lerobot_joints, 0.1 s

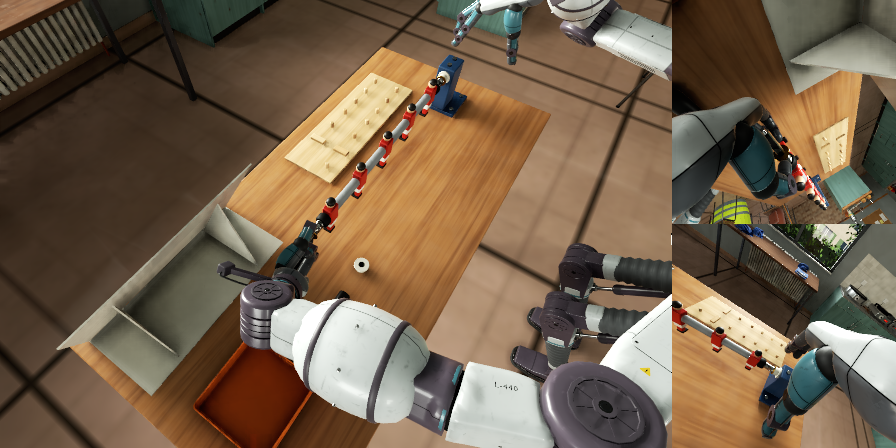R joints 113 33 -48 120 56 -115 63, 689 -75 1064, 0 0 -100, 100 0 0, 119, tips 21 -14 152, 30 130 154, 6 130 155. L joints -39 109 59 66 157 -77 76, 777 529 924, 18 -98 2, -10 0 99, 22, tips 24 -29 133, 25 -88 135, 9 -54 93. Torso joints 287. Camera 502 851 1619, 30 -45 -84, -82 -57 1
{"right_j1.pos": 112.7, "right_j2.pos": 32.6, "right_j3.pos": -47.6, "right_j4.pos": 119.5, "right_j5.pos": 56.4, "right_j6.pos": -115.4, "right_j7.pos": 63.3, "right_grip.pos": 100, "right_thumb_x.pos": 21.3, "right_thumb_y.pos": -13.5, "right_thumb_z.pos": 151.9, "right_index_x.pos": 30.0, "right_index_y.pos": 129.5, "right_index_z.pos": 153.6, "right_middle_x.pos": 5.7, "right_middle_y.pos": 130.2, "right_middle_z.pos": 154.5, "left_j1.pos": -38.8, "left_j2.pos": 109.0, "left_j3.pos": 58.9, "left_j4.pos": 66.4, "left_j5.pos": 157.4, "left_j6.pos": -76.7, "left_j7.pos": 76.3, "left_grip.pos": 19, "left_thumb_x.pos": 23.6, "left_thumb_y.pos": -28.7, "left_thumb_z.pos": 133.4, "left_index_x.pos": 24.9, "left_index_y.pos": -88.1, "left_index_z.pos": 135.5, "left_middle_x.pos": 8.5, "left_middle_y.pos": -54.3, "left_middle_z.pos": 92.6, "t1.pos": 286.9}

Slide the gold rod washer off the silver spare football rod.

{"right_j1.pos": 112.7, "right_j2.pos": 32.6, "right_j3.pos": -47.6, "right_j4.pos": 119.5, "right_j5.pos": 56.4, "right_j6.pos": -115.5, "right_j7.pos": 63.3, "right_grip.pos": 100, "right_thumb_x.pos": 21.2, "right_thumb_y.pos": -13.5, "right_thumb_z.pos": 151.9, "right_index_x.pos": 30.0, "right_index_y.pos": 129.5, "right_index_z.pos": 153.6, "right_middle_x.pos": 5.7, "right_middle_y.pos": 130.2, "right_middle_z.pos": 154.5, "left_j1.pos": -38.8, "left_j2.pos": 109.0, "left_j3.pos": 58.9, "left_j4.pos": 66.4, "left_j5.pos": 157.4, "left_j6.pos": -76.7, "left_j7.pos": 76.2, "left_grip.pos": 15, "left_thumb_x.pos": 24.6, "left_thumb_y.pos": -32.7, "left_thumb_z.pos": 133.4, "left_index_x.pos": 25.9, "left_index_y.pos": -84.1, "left_index_z.pos": 135.5, "left_middle_x.pos": 8.5, "left_middle_y.pos": -54.4, "left_middle_z.pos": 92.0, "t1.pos": 286.9}
